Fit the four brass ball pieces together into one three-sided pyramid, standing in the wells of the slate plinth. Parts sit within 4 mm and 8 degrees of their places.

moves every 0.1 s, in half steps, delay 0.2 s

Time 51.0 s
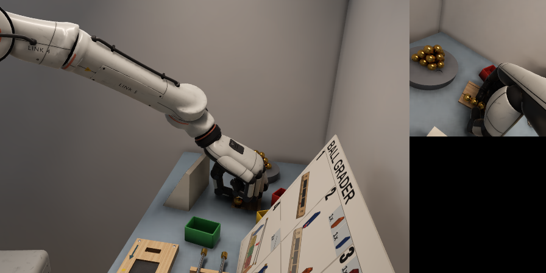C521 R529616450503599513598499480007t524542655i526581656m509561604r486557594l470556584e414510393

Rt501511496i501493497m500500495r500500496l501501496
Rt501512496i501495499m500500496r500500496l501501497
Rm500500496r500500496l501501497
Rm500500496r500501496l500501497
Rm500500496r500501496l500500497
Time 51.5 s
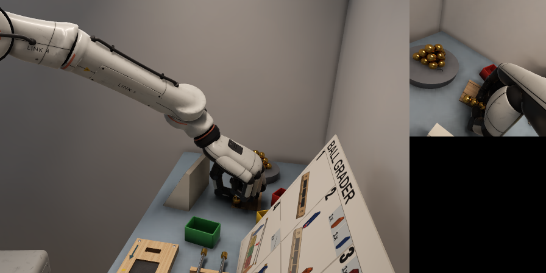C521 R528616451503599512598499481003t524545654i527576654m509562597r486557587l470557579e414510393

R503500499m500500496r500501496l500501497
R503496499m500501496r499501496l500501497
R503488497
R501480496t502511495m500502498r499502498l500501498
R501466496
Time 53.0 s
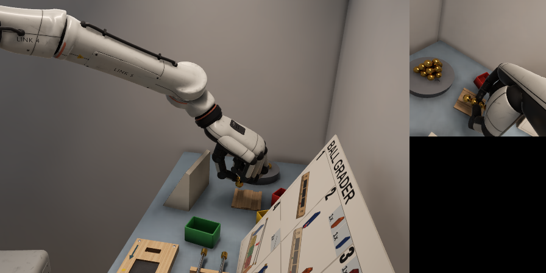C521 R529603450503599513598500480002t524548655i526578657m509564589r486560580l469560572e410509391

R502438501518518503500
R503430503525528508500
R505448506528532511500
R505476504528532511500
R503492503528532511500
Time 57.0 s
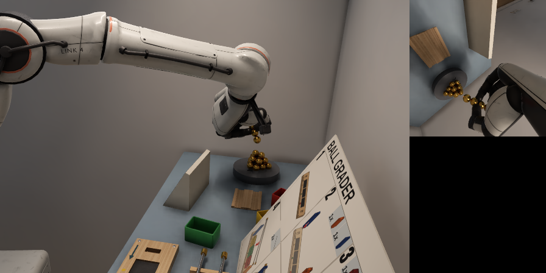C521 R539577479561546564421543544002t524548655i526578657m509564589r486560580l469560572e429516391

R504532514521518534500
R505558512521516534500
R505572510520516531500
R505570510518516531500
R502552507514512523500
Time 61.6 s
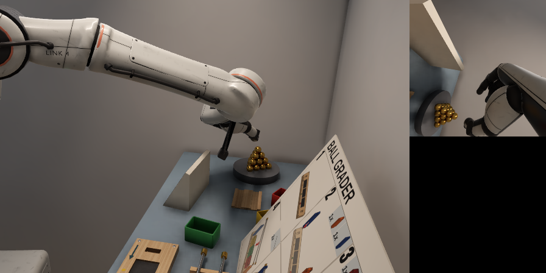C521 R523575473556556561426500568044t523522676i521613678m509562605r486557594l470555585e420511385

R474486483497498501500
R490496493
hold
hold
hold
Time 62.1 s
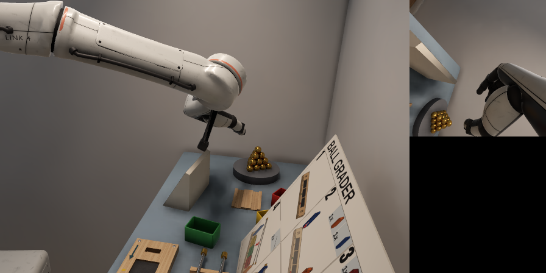C521 R519572470555557560426501567046t521520676i521613678m509562605r486557594l470555585e413508383

hold
hold
hold
hold
hold
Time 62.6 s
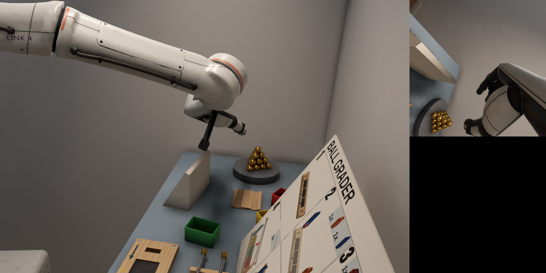C521 R519573470555558560426501567046t521520676i521613678m509562605r486557594l470555585e413508383

hold
hold
hold
hold
hold
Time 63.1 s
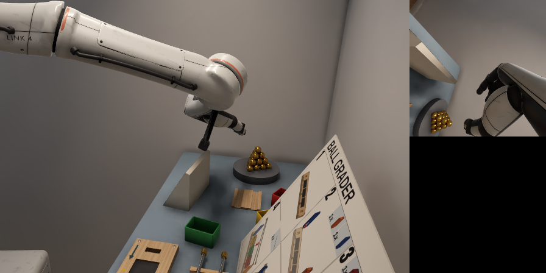C521 R519573470555558560426501567046t521520676i521613678m509562605r486557594l470555585e413508383

done
